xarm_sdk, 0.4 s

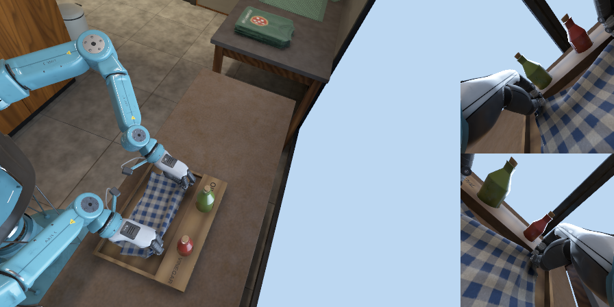R 619 -1 53, 33 -5 -94, 93 -15 34, 0, tips 13 45 122, 17 56 124, 3 53 123. L 645 203 54, 34 -5 -94, -93 14 -34, 0, tips 14 -52 120, 21 -46 122, 3 -52 123. Base. Camera 749 -171 827, 2 58 -82, 97 18 15
right.set_servo_cartesian([618.8, -0.6, 53.3, 160.2, -0.1, 81.1])
right.set_gripper_position(0)
right.move_thumb(13.4, 44.8, 122.2)
right.move_index(16.9, 56.1, 124.5)
right.move_middle(3.4, 53.3, 123.2)
left.set_servo_cartesian([645.2, 203.1, 54.5, -160.1, -0.1, -98.9])
left.set_gripper_position(0)
left.move_thumb(14.0, -52.0, 119.7)
left.move_index(21.4, -46.3, 121.9)
left.move_middle(3.4, -52.4, 123.3)
base.move(0.0, 0.0, 0.0)

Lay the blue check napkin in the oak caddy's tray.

right.set_servo_cartesian([636.3, -3.5, 51.2, 158.4, -0.2, 81.1])
right.move_thumb(18.6, 67.0, 111.2)
right.move_index(19.5, 38.8, 116.9)
right.move_middle(4.2, 48.1, 120.6)
left.set_servo_cartesian([662.7, 200.3, 51.9, -157.9, -0.3, -98.8])
left.move_thumb(18.1, -67.9, 110.8)
left.move_index(19.8, -37.7, 117.4)
left.move_middle(4.7, -46.8, 120.2)
